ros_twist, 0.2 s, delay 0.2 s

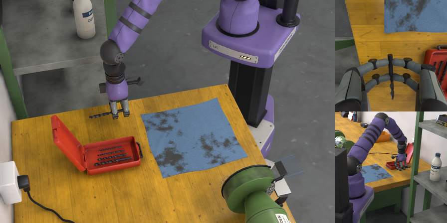R 613 -162 45, 1 0 -100, 70 71 1, 5, tips 18 -12 130, 18 10 130, -18 10 130, -18 -10 130. Camera 1510 580 1201, -60 -37 -71, -52 86 -1

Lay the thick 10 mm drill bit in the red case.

twist: {linear: {x: 0.160, y: 0.130, z: 0.009}, angular: {x: 0.13, y: -0.14, z: 0.00}}
gripper: {position: 0.000}
thumb: {thumb_x: 0.000, thumb_y: 0.000, thumb_z: 0.000}
index: {index_x: 0.000, index_y: 0.000, index_z: 0.000}
middle: {middle_x: 0.000, middle_y: 0.000, middle_z: 0.000}
ring: {ring_x: 0.000, ring_y: 0.000, ring_z: 0.000}
